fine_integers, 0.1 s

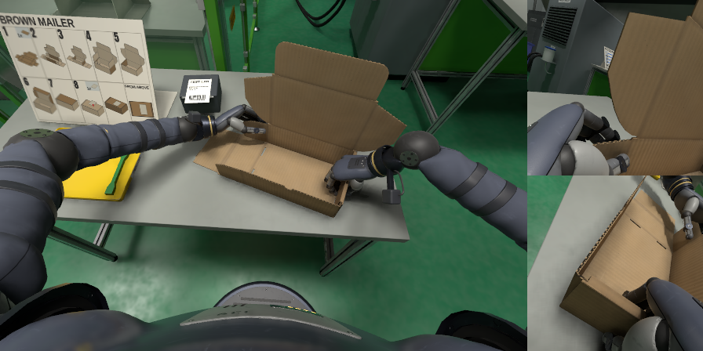R 422 -186 817, -5 -12 -99, 37 92 -13, 4, tips 16 42 123, 21 60 123, 5 62 123, -12 62 121, -28 62 109. L 595 39 859, -22 -89 -40, -88 36 -32, 0, tips 19 -43 123, 21 -61 125, 4 -55 126, -12 -49 120, -27 -55 110. Camera 117 5 1375, 53 3 -85, 6 -100 0
42187,-18551,81700,-5846,-30483,2004,373,1582,4240,12269,2122,6049,12327,456,6178,12343,-1207,6211,12113,-2754,6200,10893,59498,3880,85864,10045,-19004,10525,0,1944,-4323,12289,2061,-6104,12488,408,-5473,12567,-1166,-4928,12023,-2691,-5463,10955

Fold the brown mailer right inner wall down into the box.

42099,-18774,81090,-5876,-30420,2179,0,2041,7383,10493,2034,4649,11827,470,5496,12068,-1168,5718,11942,-2763,6165,10890,59518,3870,85574,10078,-18990,10460,1263,1744,-3223,12389,2061,-6904,12488,408,-6473,12567,-1166,-5928,12124,-2791,-6563,10955
